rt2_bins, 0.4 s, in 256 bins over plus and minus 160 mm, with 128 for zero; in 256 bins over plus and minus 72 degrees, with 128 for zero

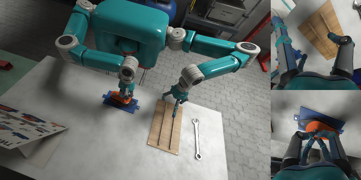R 367 101 110, 0 0 -100, -46 -89 0, 14, tips 0 -14 122, 14 0 122, 0 14 122, -14 0 122. L 331 356 136, 0 0 -100, -15 99 0, 82, tips 0 48 123, 92 0 112, 0 -48 123, -95 0 110. Base. Camera 731 187 703, -57 -6 -82, -29 95 13

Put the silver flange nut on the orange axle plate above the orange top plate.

0 127 129 125 128 128 128 255 128 128 128 128 128 128 128 128 128 128 128 128 128 128 128 128 128 128 88 128 128 128 128 128 128 128 128 128 128 128 128 128 128 128
